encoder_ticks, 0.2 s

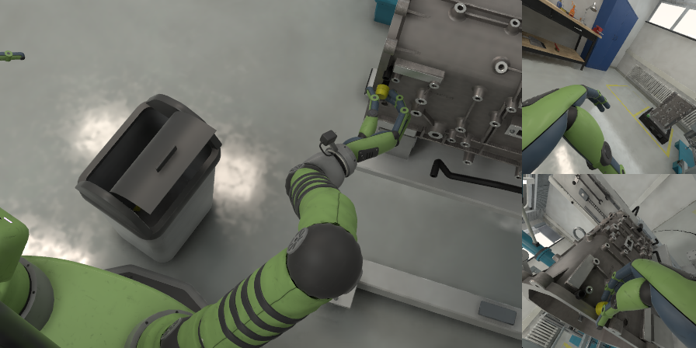R joints 21 14 9 138 22 -65 53, 633 -412 919, 97 11 -21, 11 -99 0, 26, tips 15 17 147, 23 60 144, 6 55 144. L joints 16 15 -14 142 -11 -52 61, 571 405 806, 79 -39 -47, -43 -90 2, 118, tips 15 27 141, 23 -110 144, 6 -110 144. Torso joints 280. Camera -130 -413 2358, 35 11 -93, 31 -95 0
2292,2207,2156,3612,2302,1309,2650,26,15,17,147,23,60,144,6,55,144,2231,2224,1887,3669,1919,1458,2741,118,15,27,141,23,-110,144,6,-110,144,280

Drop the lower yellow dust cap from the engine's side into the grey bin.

2291,2207,2156,3612,2301,1309,2650,7,16,37,148,21,47,140,6,50,141,2231,2224,1887,3669,1919,1458,2741,118,15,27,141,23,-110,144,6,-110,144,280
